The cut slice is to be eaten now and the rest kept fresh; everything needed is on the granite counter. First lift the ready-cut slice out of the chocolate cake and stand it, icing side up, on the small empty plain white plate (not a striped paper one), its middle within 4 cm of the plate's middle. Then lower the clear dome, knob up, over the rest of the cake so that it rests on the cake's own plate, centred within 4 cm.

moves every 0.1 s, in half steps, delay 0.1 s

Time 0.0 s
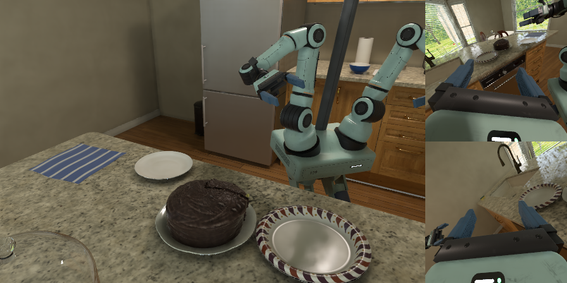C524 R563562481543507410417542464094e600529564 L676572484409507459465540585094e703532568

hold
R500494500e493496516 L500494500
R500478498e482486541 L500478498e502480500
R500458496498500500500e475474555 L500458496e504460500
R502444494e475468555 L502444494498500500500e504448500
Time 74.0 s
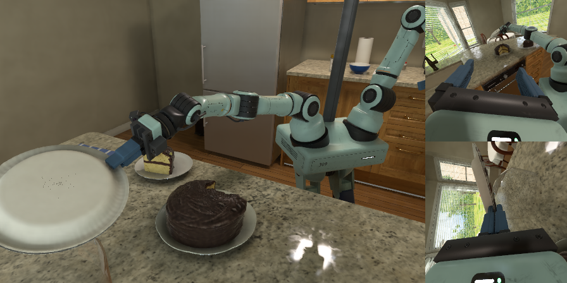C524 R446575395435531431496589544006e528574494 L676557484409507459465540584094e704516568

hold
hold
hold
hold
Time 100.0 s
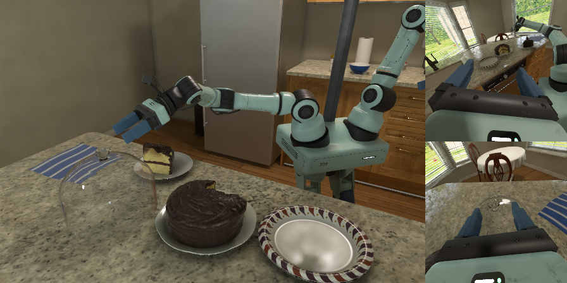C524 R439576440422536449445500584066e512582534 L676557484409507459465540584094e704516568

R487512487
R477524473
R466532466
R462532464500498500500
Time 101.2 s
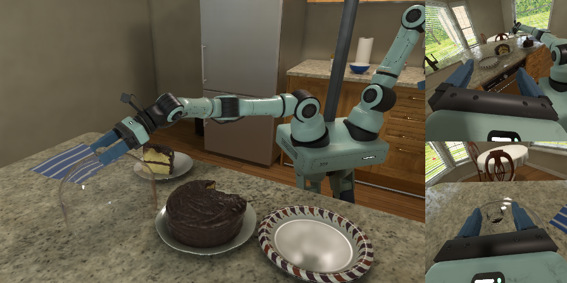C524 R426585429423536448444500583066e515585517 L676557484409507459465540584094e704516568

R500500500498500500460
R500500500500500500460
R500500500500500500460
R500500500500500500485
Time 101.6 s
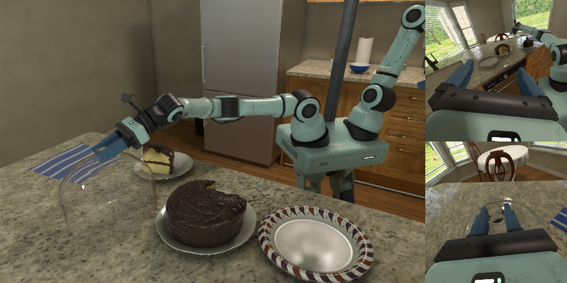C524 R426585429423536448444500583035e515585517 L676557484409507459465540584094e704516568

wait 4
R500482502
R502462502
R506440504
R516420503
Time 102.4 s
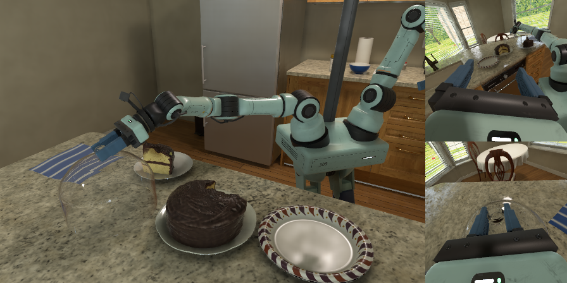C524 R426582429423537448444500583035e515582516 L676557484409507459465540584094e704516568

R522406509498500504500
R523398515e508458502
R521396515e512454495
R519402513
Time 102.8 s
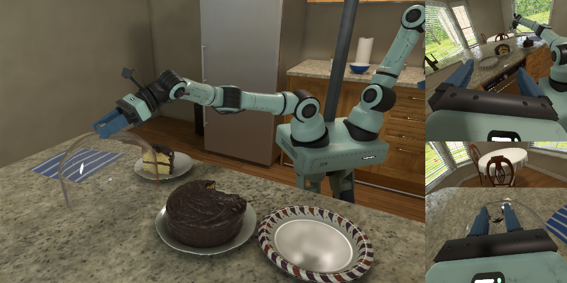C524 R429565431423537448444500583035e517574516 L676557484409507459465540584094e704516568

R514412509
R510430507
R506458504
hold
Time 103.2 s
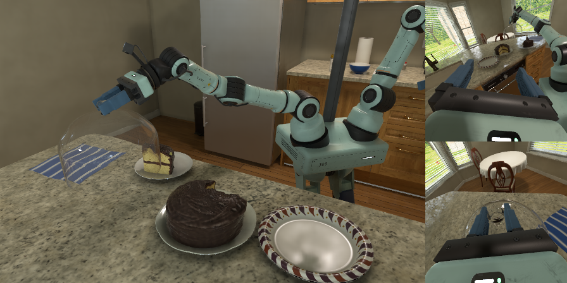C524 R431553432423536448444500583035e520567513 L676557484409507459465540584094e704516568

R502492502
hold
hold
hold
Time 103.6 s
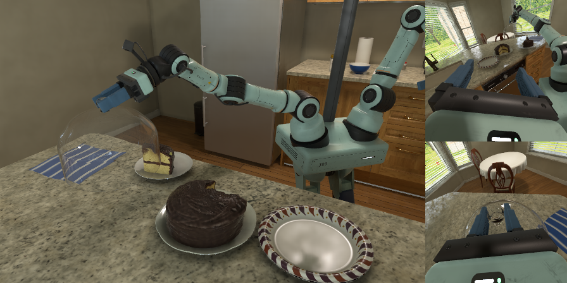C524 R431553432423536448444500583035e520567513 L676557484409507459465540584094e704516568

hold
hold
R504492502
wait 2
R522492495498498502500
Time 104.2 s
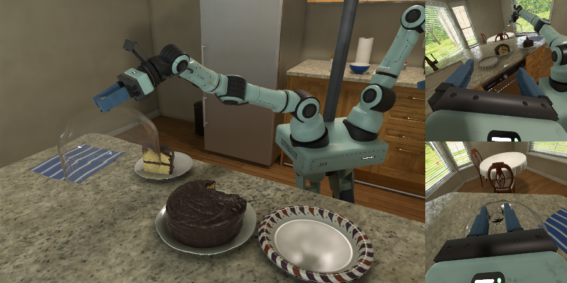C524 R431553432423536448444500583035e520566513 L676557484409507459465540584094e704516568

R545492486498494502500
R577490474500488500500
R598488465500484500500
R612488458500482500500
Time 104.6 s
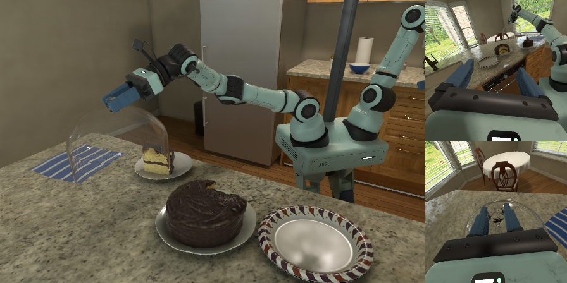C524 R443552428426536444440500580035e518567518 L676557484409507459465540584094e704516568

R616490456498482502500
R618492458498482502500
R620490458498480502500e496508504
R620490458500480500500e500506494
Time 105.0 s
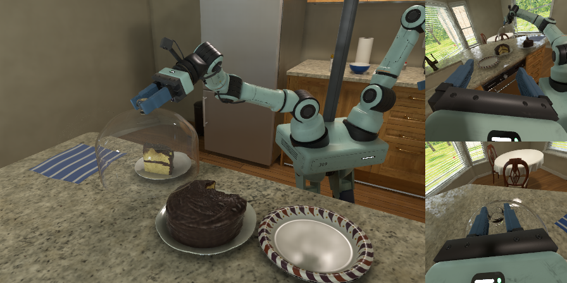C524 R464551420432536436431500573035e517567522 L676557484409507459465540584094e704516568

R620490458500480500500e503500488
R620490456498482500500e507490486
R616494458498482502500e507494484
R589514469498486502500
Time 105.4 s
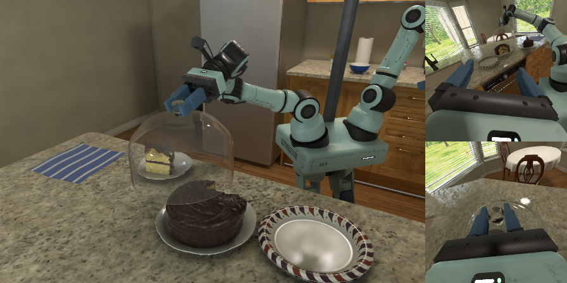C524 R485550412440536428423500564035e518567519 L676557484409507459465540585094e704516568

R557542481500490502500
R526568493500496500500
R510578499
R502578502
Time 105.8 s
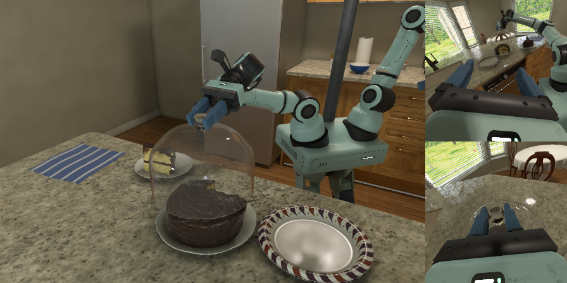C524 R492561409443536426421500561035e516573520 L676557484409507459465540584094e704516568

R502572502
R502562502
R502552504
R502538504
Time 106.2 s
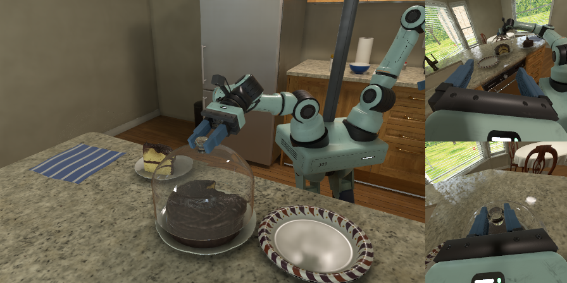C524 R492574409443536426421500561035e514580522 L676557484409507459465540584094e704516568

R502524502
R502516502
R502512502
R502510502
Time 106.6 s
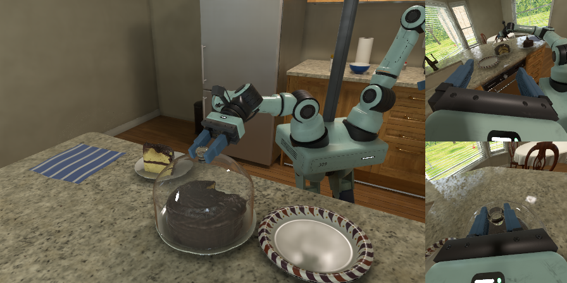C524 R492579410443536426421500561035e514582523 L676557484409507459465540584094e704516568

R502508502
R502504502
hold
hold
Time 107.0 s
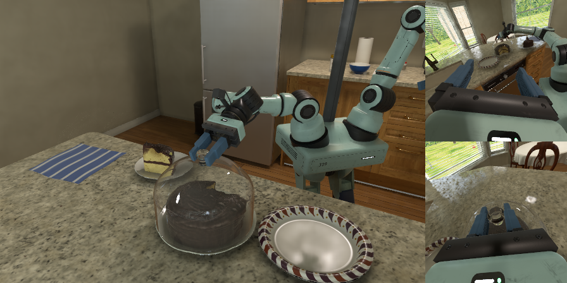C524 R493580409443536426420499561035e513583523 L676557484409507459465540584094e704516568

hold
hold
hold
hold
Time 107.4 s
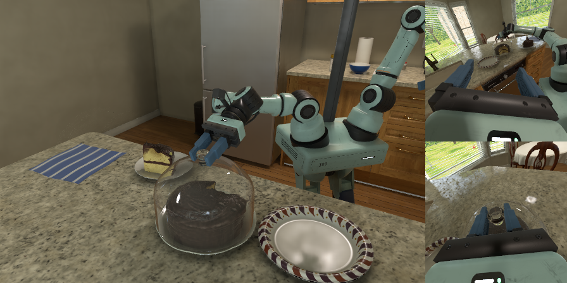C524 R493580409443536426420499561035e513583523 L676557484409507459465540584094e704516568

hold
hold
R500496502500500500500
hold
hold
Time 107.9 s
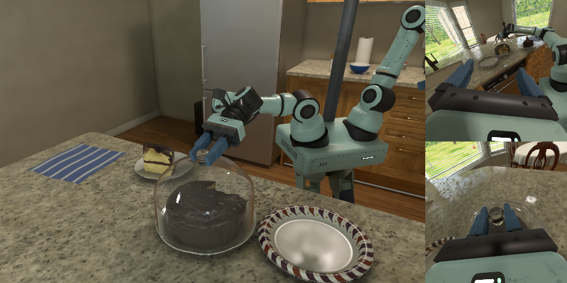C524 R493580409443536426420499561035e513583523 L676557484409507459465540584094e704516568

hold
hold
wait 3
R500500500500500500531
R500502502
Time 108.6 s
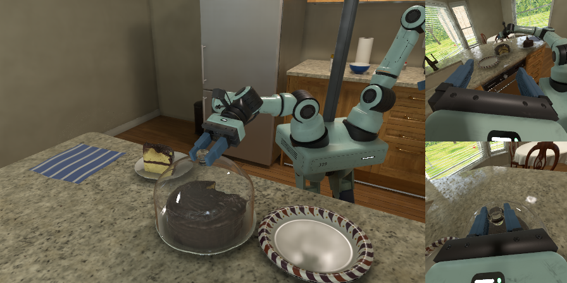C524 R493580409443536426420500560035e513583523 L676557484409507459465540584094e704516568

R500504502
R500508502500500498500
hold
hold
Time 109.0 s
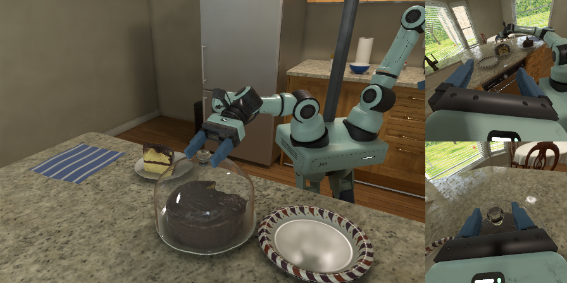C524 R493580410443536426420500561066e513583523 L676557484409507459465540584094e704516568

R502500504
R511494513
R519486525
R528476537
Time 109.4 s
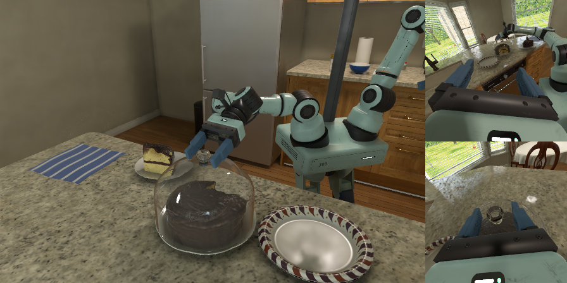C524 R494580411444536426420500560066e513582525 L676557484409507459465540584094e704516568

R532470542
R537460548
R541452552
R543444554
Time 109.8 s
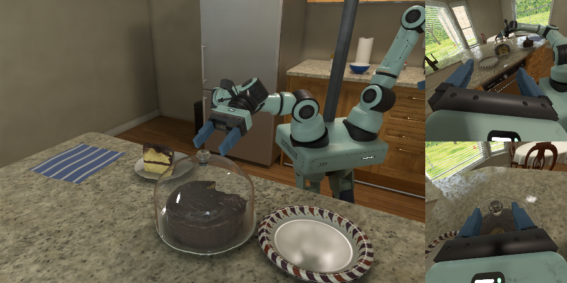C524 R500574419444536425420500560066e513578531 L676557484409507459465540584094e704516568

R543444554
R534450546
R526462535
R515478519
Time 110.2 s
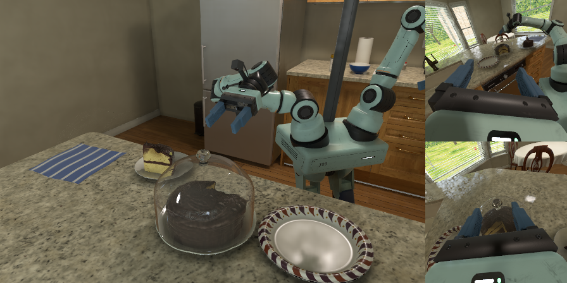C524 R507564428444536425420500560066e513573536 L676557484409507459465540584094e704516568

R506490508
hold
hold
hold
